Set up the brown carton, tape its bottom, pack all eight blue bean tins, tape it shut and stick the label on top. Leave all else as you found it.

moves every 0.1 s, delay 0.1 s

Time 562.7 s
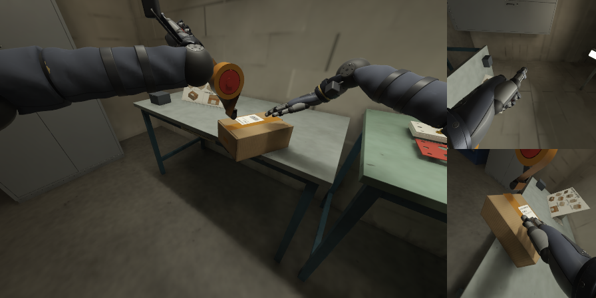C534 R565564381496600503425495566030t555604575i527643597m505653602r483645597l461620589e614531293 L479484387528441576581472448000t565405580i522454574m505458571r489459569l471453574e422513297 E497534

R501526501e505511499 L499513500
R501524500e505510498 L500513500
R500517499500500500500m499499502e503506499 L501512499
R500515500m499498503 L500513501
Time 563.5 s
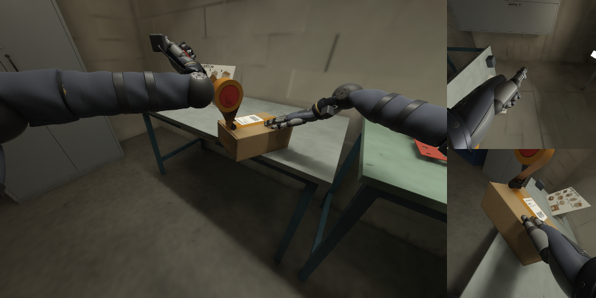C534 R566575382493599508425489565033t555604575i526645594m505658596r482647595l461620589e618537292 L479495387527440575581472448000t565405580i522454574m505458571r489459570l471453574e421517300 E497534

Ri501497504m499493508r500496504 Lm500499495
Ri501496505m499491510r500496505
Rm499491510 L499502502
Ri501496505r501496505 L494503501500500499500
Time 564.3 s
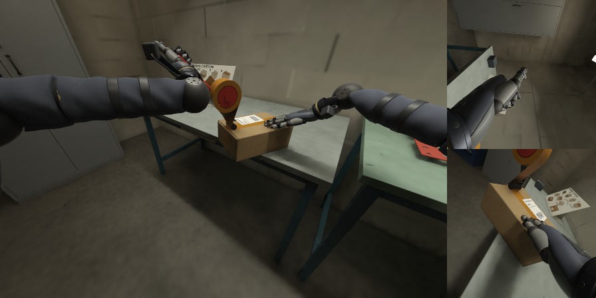C534 R566575383492599508425489565032t555604575i526644596m504656598r482645597l461620588e618537292 L474498386524438574579468448000t565405580i522455573m505459570r489459569l471454573e417519300 E497534

Ri502496504m499490511 L472518490505500490500l500501498
Ri502497503m499489512 L471522490506500488500
L473524490506500487500m500499495
Rm500488513 L474525490505500487500
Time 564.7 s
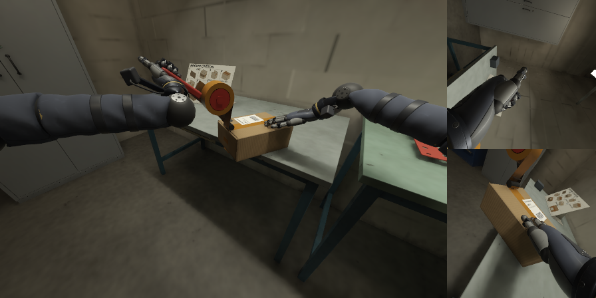C534 R566574383492599508425488565031t555604575i527643597m504655599r482645598l461620588e618537292 L462505381515430570574461445000t565405580i522455572m505459569r489460569l471455573e408525299 E497534

Rr501497503 L475526491505500487500e484516497
Rm499487513 L477528491506500487500e487516498
Rl500502497 L479530492506499487500
Rr501497502 L480531493506499487500
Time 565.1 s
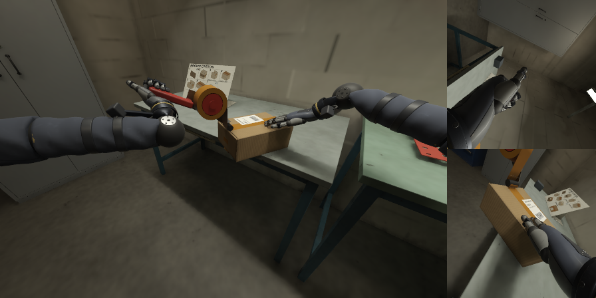C534 R566575383492599508425488566031t555604575i527643597m504655600r482644598l460621588e618537292 L451516375501423564565452441000t565405580i522455572m505459569r489460569l471455573e401532298 E497534

Rm499487513 L481532494506500487500
Rm499486514 L482533494506500486500
Rr500498502 L484533494506500486500
Rr500499501 L486534495506500487500
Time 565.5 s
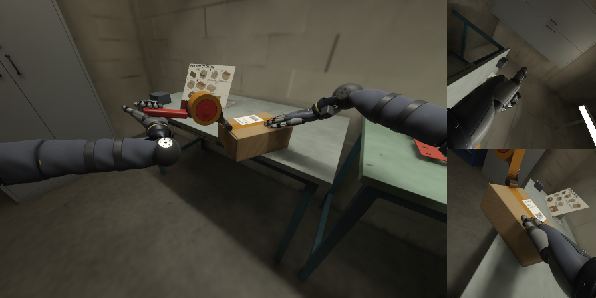C534 R566574383492599509425488565030t555604575i527643597m504655600r483643598l461620589e618537292 L442529371485419557555446437000t565405580i522455572m505459569r489460569l471455573e397542298 E497534

Rm500485514 L488535496505500487500i501500496
Rm500485515 L490536497505500486500e501521503
Rr501500501 L491536498506499486500e503521504
Ri501498502m500485515 L493537499506499486500e503522504
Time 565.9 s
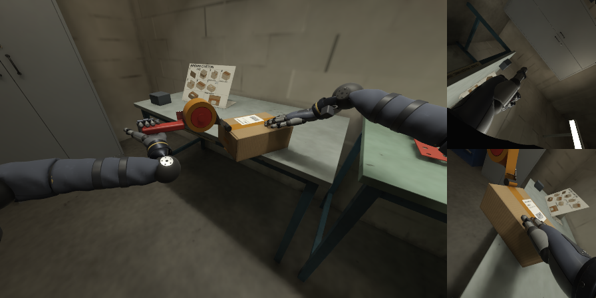C534 R566574383492599509425488565030t555604575i527643597m504654600r482644598l461620589e619537292 L435544369469419550544441432000t565405580i522455572m505459569r489460569l471455573e396552298 E497534

Rm500484515r501499502 L495537499506500486500
Rr500498503 L497537500506500486500m500499495
L499538501506500486500
Ri501498503m500483515r500499502 L500538501506500486500
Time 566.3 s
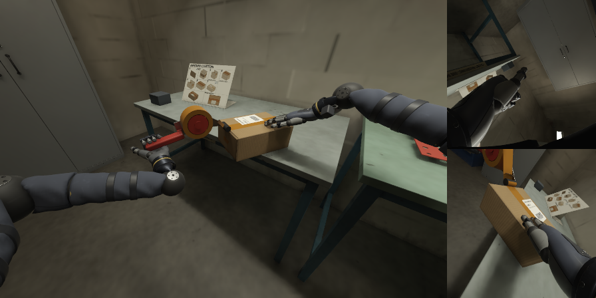C534 R566574383492599509425488566030t555604575i527643597m504654601r483644598l461620589e619537292 L432560367454422543533440427000t565405580i522455572m505459569r489460569l471455572e398562300 E497534

Rm500483516r500499501 L502538502505500486500
Ri501499502 L504538503505500486500
Ri501499501 L506538503505500487500e514521504
L506537504505500487500
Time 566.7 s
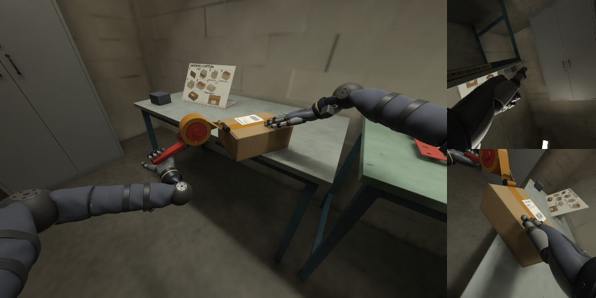C534 R566574383492599509425488565030t555604575i527643598m504654601r483643600l461620588e619537292 L432577367440429536522441422000t565405580i522455572m505459569r489460569l471455572e402574301 E497534

Rr500500499 L507537504505500488500
Ri501500500r500501499 L508538504504500489500
Ri501500500r500501498 L509537505503500490500
Rr500501498 L509534505503500491500
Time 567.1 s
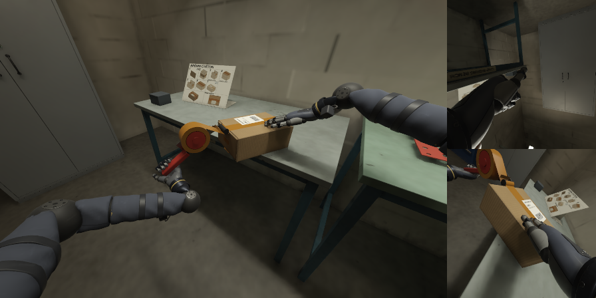C534 R566574383492599509425488565030t555604575i527642598m504654602r482643600l461621588e619537292 L434594368428438531512445418000t565405580i522455571m505459569r489460568l471455572e409584302 E497534

Ri501500500r500501498 L508529504503500493500r500500496l500501498
Ri500500499m500483516r500501497 L505523503501501495500
Rr500501497 L503518502500501497500
Rr500502495 L502516502500500498500
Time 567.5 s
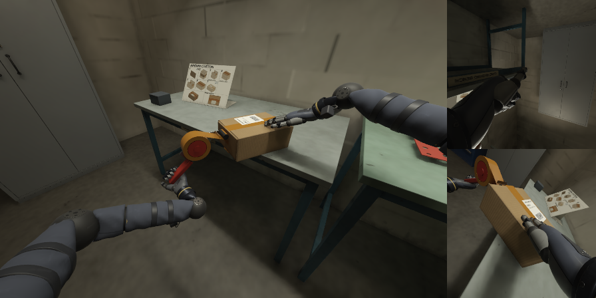C534 R566574383492599509425488565030t555604575i527643597m504654601r482644600l461621588e619537292 L437607369423443529507447415000t565405580i522455571m505459568r489460568l471456572e414591301 E497534

Ri500501500r500503494 L502514502
Rr500503494 L501509501500500498500
Rr500501499
Ri499500499m501482516r500498504
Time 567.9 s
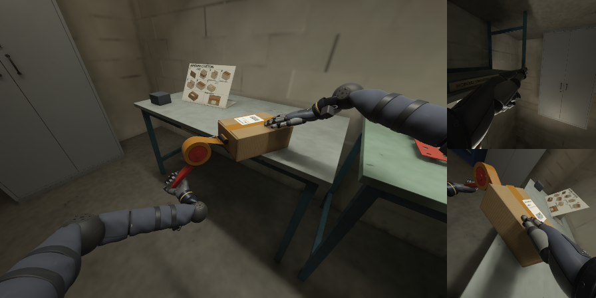C534 R566574383492599509425488565031t555604575i527644596m504655601r482646594l461621588e619537292 L437613369422444529506448415000t565405580i522455571m505459568r489460568l471456572e416595300 E497534

Ri500501498r500498504
Ri499500500
Rm501481517 L499495501499500500500e499494503
Ri500501499 L498491500499500502500
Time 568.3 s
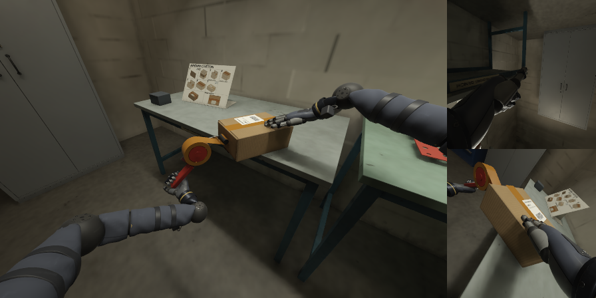C534 R566574383492599509425488565030t555604575i527643597m504654601r482645597l461621588e619537292 L437613369422444529506447415000t565405580i522455571m505459568r489460568l471456572e416595300 E497534

L498489500498500503500
Ri500501498l499502497 L498490499498500503500
Ri500502497m501480517 L498490500498500503500i500500497m500499496
Ri500502498 L499490500498499503500
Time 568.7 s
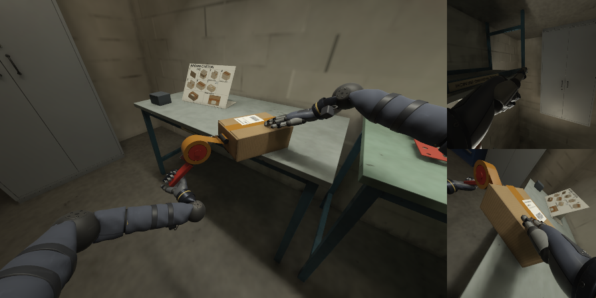C534 R566574383492599509425488565031t555604575i527644597m504654601r482645597l461621588e619537292 L436609369425441530509446416000t565405580i522455571m505459568r489461568l471456572e414591301 E497534

Ri500501499m502480517 L499489500498499503500
Ri500502498m502480518 L499489500498500503500
L499489500498500503500i500500497
L499489500498500503500
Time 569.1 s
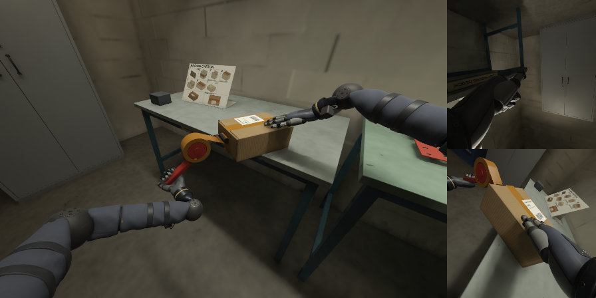C534 R566574383492599509425488565031t555604575i527645595m504654601r482645597l460621588e619537292 L435604368428438532512445418000t565405580i522455571m505459568r489461568l471456572e411589301 E497534

L499490500498499503500
L500490500498499504500
L500489500498500504500
L500489500498500503500i500500497
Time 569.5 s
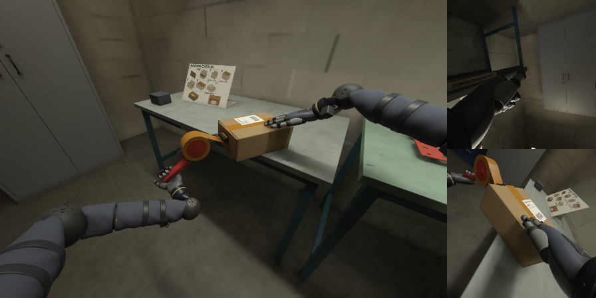C534 R566574383492599509425488565031t555604575i527645596m504654601r482645597l460621588e619537292 L434600368432435533515443419000t565405580i522455570m505459568r489461568l471456572e409586301 E497534

Rm502479519 L500489500498500503500
L500488500498500504500
L500480500496500507500
L500473500495499509500e492480502
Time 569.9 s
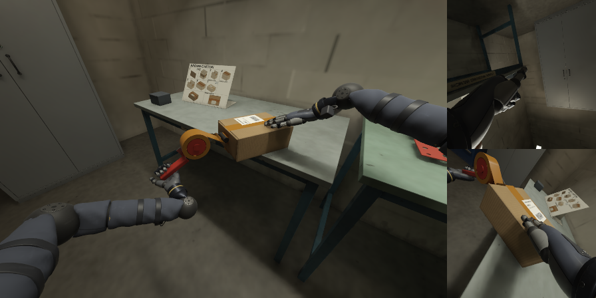C534 R566574383492599509425488566031t555604575i527645596m504654601r482645597l460621588e619537292 L432595367436431535519442420000t565405580i522455570m505459568r489461568l471456572e406583300 E497534

L500467501495500511500i500500497e491475502
L501465501495500512500
Rm503480517 L501470501495500510500
L502479501496500507500
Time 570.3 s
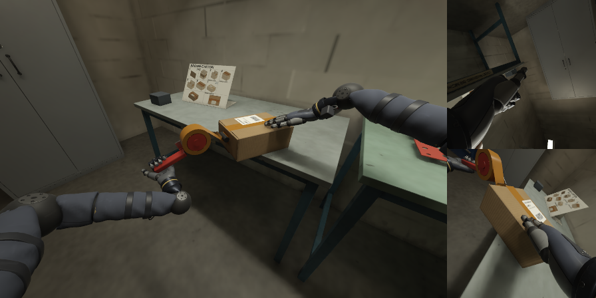C534 R566574383492599509426488566030t555604575i527645596m503653602r482645597l460621588e619537292 L431581367448425540528441425000t565405580i522455570m505459568r489461568l471456572e401574300 E497534

Rm504480517 L503489502
hold
L504499502
hold
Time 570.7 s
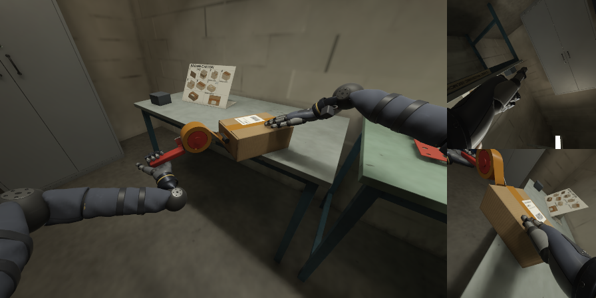C534 R566574383492599509426488566030t555604575i527645596m503653602r482645597l460621588e619537292 L431575366454422543533440427000t565405580i522455570m505459568r489461568l471456572e399570299 E497534

L503499502500499499500
Rm504480516 L499494500499499500500
L494487498498500502500
Rm504480517 L492480498498500504500i501500496
L493474499497499506500
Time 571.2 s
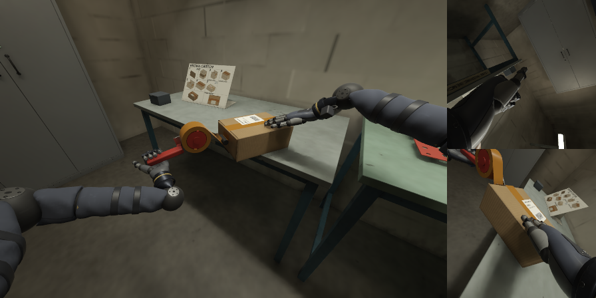C534 R566575383491599509426488566031t555604575i527645596m505654601r482645597l460621588e618537292 L429572365457421545535440428000t565405580i522455570m505459568r489461568l471456572e397568298 E497534

Rm503479518 L499465501496499507500
R501512499 L504457503496500509500r500500496e493472497
L507451504495500511500m500499496e495469496
R500512498m503478519 L508449505494499512500e495469495
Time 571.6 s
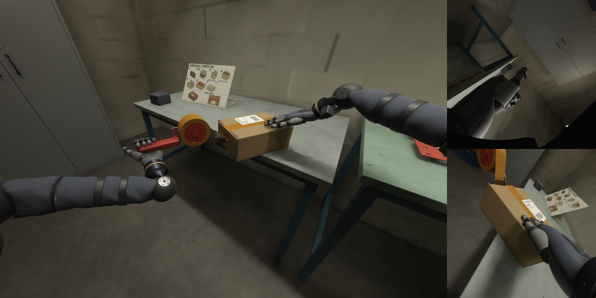C534 R566574383492599509426488566031t555604575i527645596m505654601r482645597l460621588e618537292 L430556366470419550545442432000t565405580i522455570m505459568r489461567l471456572e393559296 E497534

R500512498 L509448505494500512500e497468494
R501512498m502478519 L511449506494500512500
L514451507494500512500
L517452509494500512500
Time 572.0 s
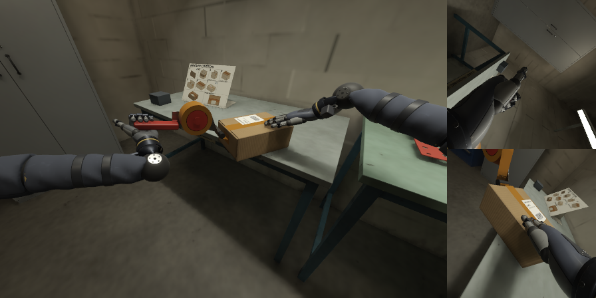C534 R566574383491599509426488566031t555604575i527645596m504653602r482645597l460621588e618537292 L435534368487419558558447438000t565405580i522456570m505459568r489461567l471456572e391545293 E497534

Rm503479519 L520454510494500512500
L523457511494501512500i500500496
L527460513494501512500e515471501
Rm503479518 L531462515494500512500
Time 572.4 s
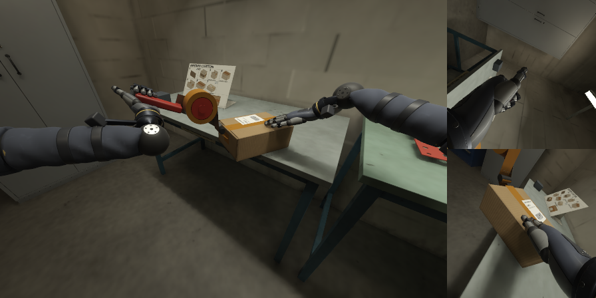C534 R566574383491599509426488566031t555604575i527645596m504654602r482645597l460621588e618537292 L445515372504424565568455442000t565405580i522456570m505459568r489461567l471456572e394534292 E497534

Rm503480518 L533463516494500512500
L534464517494500512500
Rm503480517 L535466517494500512500
R501513499m502479518 L537469517493500512500
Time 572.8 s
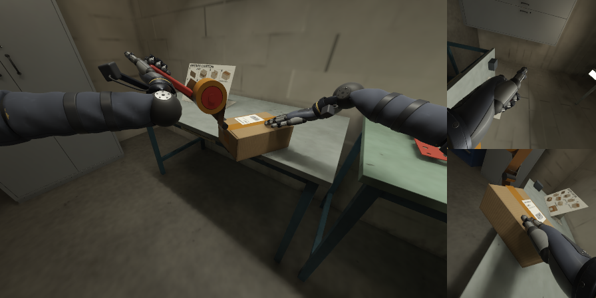C534 R566574383491599509426488566031t555604575i527645596m505654602r482645597l460621588e619537292 L460499379519433571577465446000t565405580i522456569m505459568r489461567l471456572e403522294 E497534

R501514499 L538474518493500512500
Rm502480517 L540478519494500512500
R501515499 L542483521494500512500
L544486522494500512500
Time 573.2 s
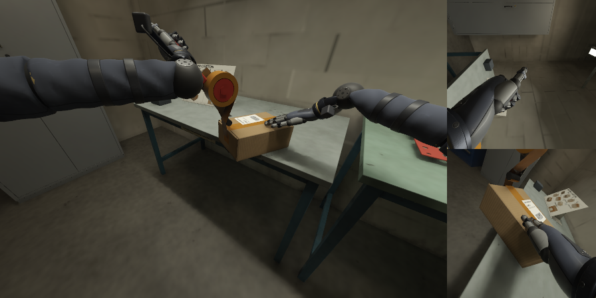C534 R566574383491599509426487566031t555604575i527645596m505654602r482645597l460621588e619537292 L477489386531445577583476449000t565405580i522456569m505459568r489461567l471456572e417514297 E497534

R501515499m502479518 L546489522494500512500
R500516499 L545491521494500512500e543491504
L536494518494500510500
L525495514496500507500
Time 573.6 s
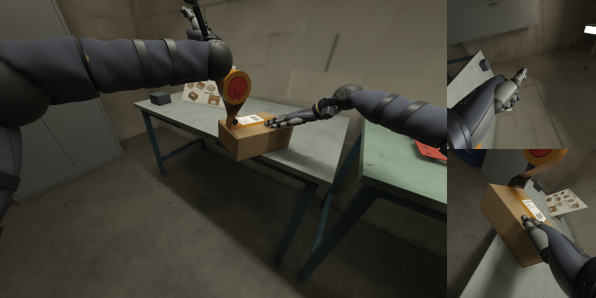C534 R566575383491599510426487566031t555604575i527645596m505654601r482645597l460621588e619538292 L496484395541458581586489451000t565405580i522456569m505459568r489461567l471456572e434510299 E497534

Rm502478519 L512499509
R500515499m502477519 L504501505499500500500
hold
L500501502499500500500
Rm502477519
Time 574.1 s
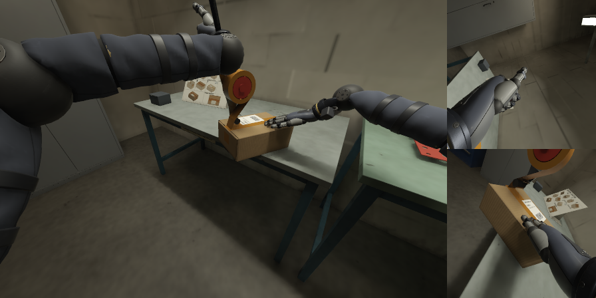C534 R566575383491599510426486566031t555604575i527645596m505654601r482645597l460621588e619538292 L501484397543462582587491451000t565405580i522456569m505459568r489461567l471456572e442509300 E497534

Rm502476520 L499500502499500500500
hold
Rm501476520
hold
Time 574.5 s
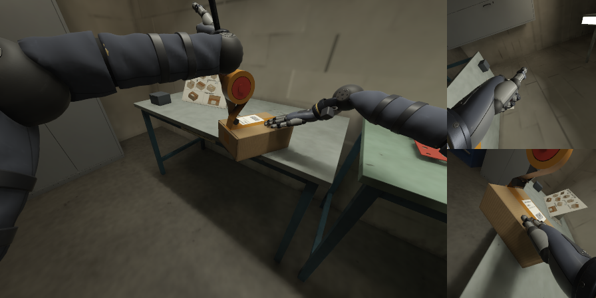C534 R566575383491599510426486566031t555604575i527645596m504654601r482645597l460621588e619538292 L501484397543463582587492451000t565405580i522456569m505459568r489461567l471456572e442509300 E497534

Rm501476521
Rm502475521 L501501503
Rm502476521 L502502505499500500500
Rm502475521 L502503506
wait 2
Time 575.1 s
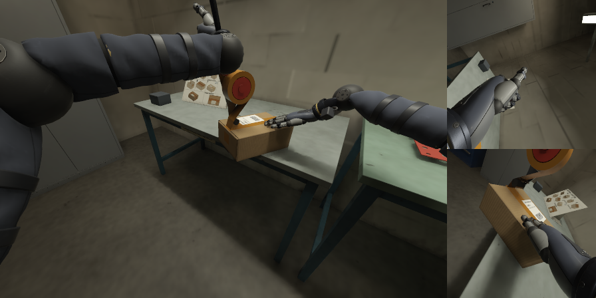C534 R566575383491599510426486566031t555604575i527645596m504654601r482645597l460621587e619538292 L502484398543464583587492451000t565405580i522456569m505459568r489461567l471456572e442510300 E497534

hold
L500507503
L501514504501499499500
Rm502474521 L501517505
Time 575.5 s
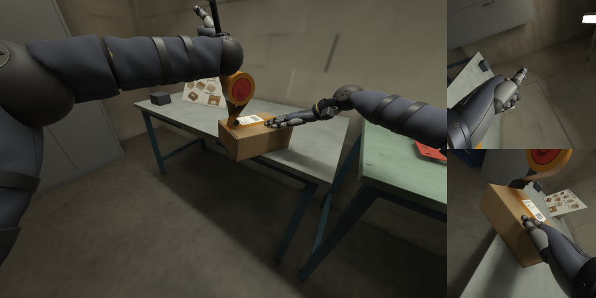C533 R566575383491599510426486566031t555604575i527645596m504654601r482645597l460621587e619538292 L502486398543464583587492451000t565405580i522456569m505459568r489461567l471456572e442510301 E497534

L499514504
L493509501
Rm501474521 L487506498500500499500
L480507494501500496500i500500497m500500496
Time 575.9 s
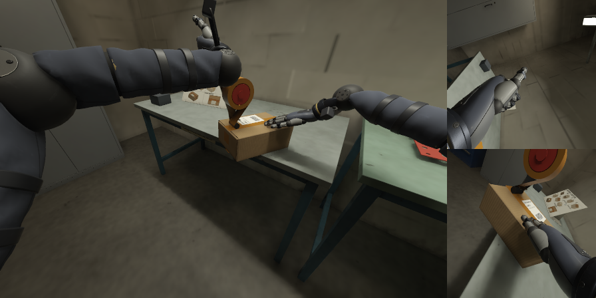C533 R566575383491599510426486566031t555604575i527645596m504654602r482645597l460621587e619538292 L500490398542462582587492452000t565405580i522456568m505459567r489461567l471456572e441512302 E497534

L474508491502500494500i500500497l500500498
Rm502474521 L469510490504500491500
L467513489505500489500i500500497r499499496
L467515489505500488500m500499496l500500498
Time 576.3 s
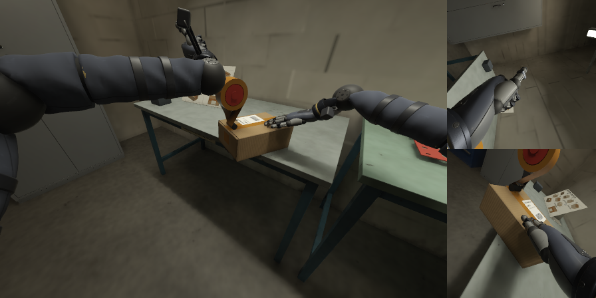C533 R566575383491599510426486565031t555604575i527645596m504654602r482645597l460621587e619538292 L486493392536451580585482451000t565405580i522456568m505460567r489461567l471457572e427513300 E497534

Rl500503497 L468515489505500488500
L469518489505500488500i500500497
L470521490505500488500
L471523490506500489500l500500498e477513497
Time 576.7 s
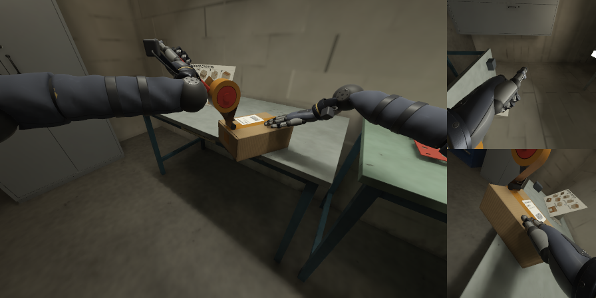C533 R566575383491599510426486565031t555604575i527645596m504654602r482645597l460624585e619538292 L473499387527440576581472449000t565405580i522456567m505460567r488462567l471457572e418517300 E497534

Rm503474521 L471524490506500489500i500500496e479513497
Rl500499500 L472524490505500488500
L472525491505500488500r500499496l500500498
Rl500499501 L475527492505500488500
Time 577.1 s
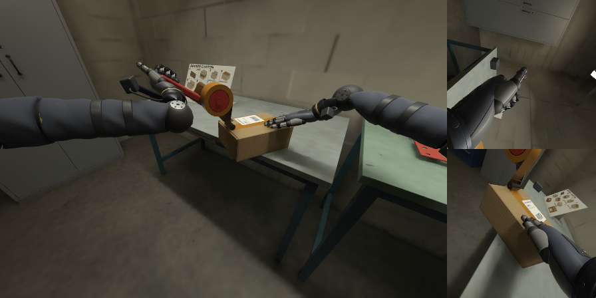C533 R566575383491599510426486566031t555604575i527645596m504654602r482645597l460623585e619538292 L460508381514430570575461446000t565405580i522457567m505460567r488462567l472457571e408524299 E497534

L477529493505500488500
L479531493505499488500
L480532493505499488500
L481533494505500487500l500500498
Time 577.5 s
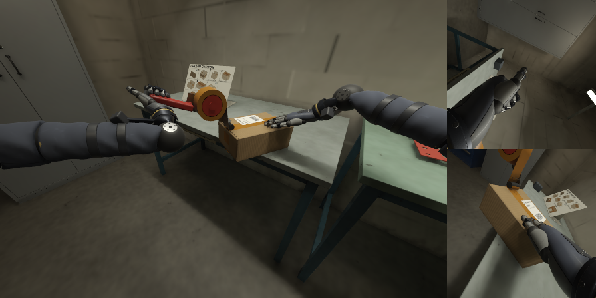C533 R566575383491599510426486566031t555604575i527645596m504654602r482645597l460623585e619538292 L449520376500423564567452443000t565405580i522457567m505460567r488462567l472457571e402533298 E497534

L480533494506500487500
L482533494506500488500
L483534495505500488500e495519500
L487535497505500488500
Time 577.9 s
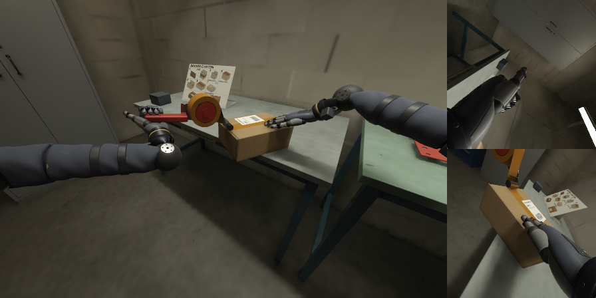C533 R566575383491599510426486566031t555604575i527645596m504654602r482645597l460623585e619538292 L440534372484419556556446438000t565405580i522457567m505460567r488462567l472457571e398543298 E497534

L490537498505500488500
L491538498505500487500
L492538498505500487500
L493538499505500488500
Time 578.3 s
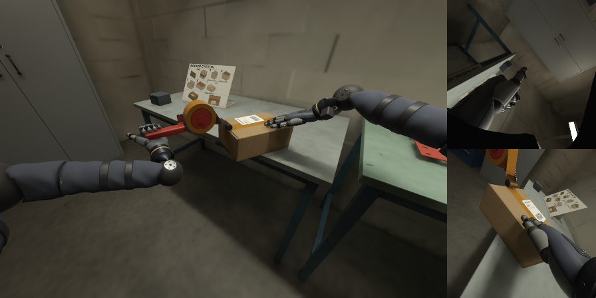C533 R566575383491599510426486566031t555604575i527645596m504653602r482645597l460623585e619538292 L435549370468419549545441433000t565405580i522457567m505460567r488462567l472457571e397553299 E497534

L494538500504500489500
L496537500503500491500e506520503
L499536501503500493500e506517503
L501529502501500496500
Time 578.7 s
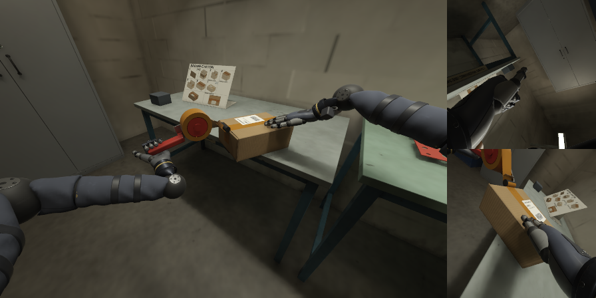C533 R566575383491599510426486566031t555604575i527645596m504653602r482645597l460623585e619538292 L432565369455422544535440428000t565405580i522457566m505460567r488462567l472457571e398563300 E497534

L501523502499500498500
L502519502499500500500l500500497
Rm503474521 L503518502
L504518503i501500497
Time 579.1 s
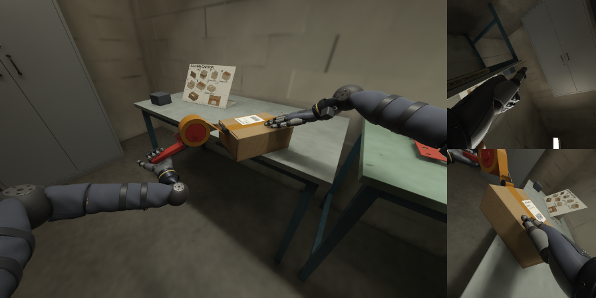C533 R566575383491599510426486566030t555604575i527645596m504653602r482645597l460623585e619538292 L431574368451424542532440427000t565405580i522457566m505460567r489462567l472458571e400569301 E497534

L505516503
Rm505474520 L504515503r500499496
L505514504500500499500i500500496
Rm505475520 L505509503
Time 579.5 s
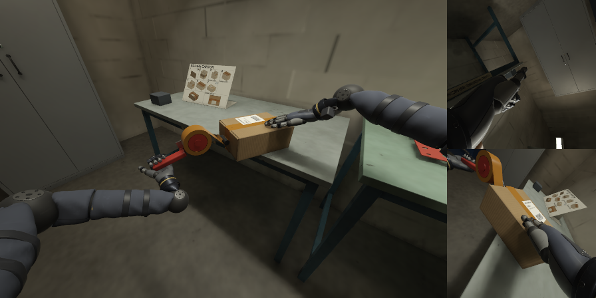C533 R566574383491599510426486566030t555604575i527645596m503653603r482645597l460623585e619538292 L431582368453423543534440428000t565405580i523457566m505460566r489462566l472458571e401572301 E497534

Lm500500496
Rm505476519
Rm506476519
L504498504499500500500l500500498
L504499504497500503500
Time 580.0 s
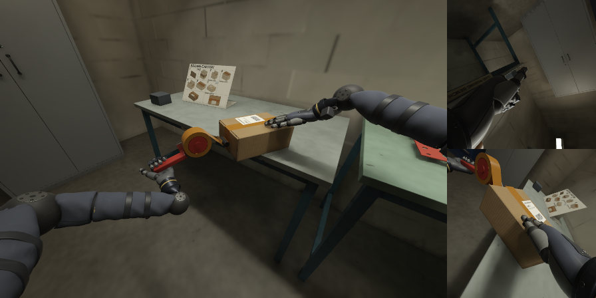C533 R566574383491599510426486566030t555604575i527645596m504653603r482645597l460623585e619538292 L431583368453423543533440428000t565405580i522457566m505460566r489462566l472458571e402574301 E497534

L503499504496500507500
Rm505477519 L504500504495500509500
L504501504496500508500m500499496
Rm505477519 L504500504498500504500
